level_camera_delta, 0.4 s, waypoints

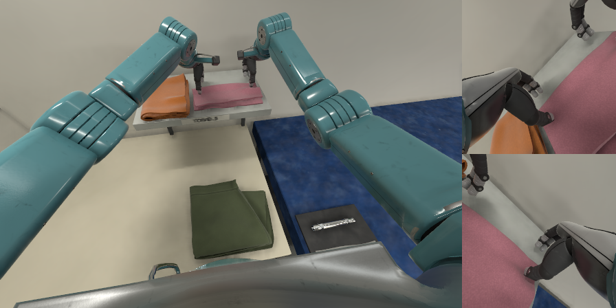R 68 322 625, -3 99 11, -21 -11 97, 51, tips 15 11 124, 21 77 125, 4 77 125. L -115 321 577, 0 99 12, 5 12 -99, 50, tips 15 -12 124, 21 -77 125, 4 -77 125. Base. Head -8 52. Camera 682, 0 79 61, 100 0 0

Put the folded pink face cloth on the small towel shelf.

R502473490499500500495t500505500i500500500m500500500 L501475489499500500496t500496500i500500500m500500500
